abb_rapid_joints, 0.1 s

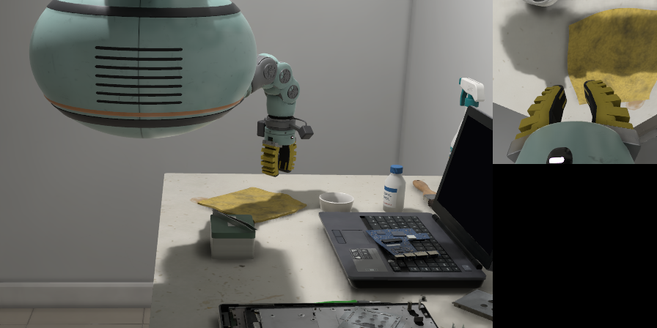R joints 79 12 -31 16 -50 -37 -99, 542 -277 71, 0 0 -100, -71 70 0, 30. Torso joints 586. Camera -1210 -63 580, 96 -8 -27, -7 -100 3
MoveAbsJ [78.6,11.9,-30.8,15.8,-49.6,-36.8,-99.1], vmax, fine, tool0;
g_MoveTo 29.5;
Set_torso [586.2];

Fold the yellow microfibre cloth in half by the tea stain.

MoveAbsJ [78.9,11.7,-30.4,15.5,-48.8,-36.3,-98.4], vmax, fine, tool0;
g_MoveTo 28.0;
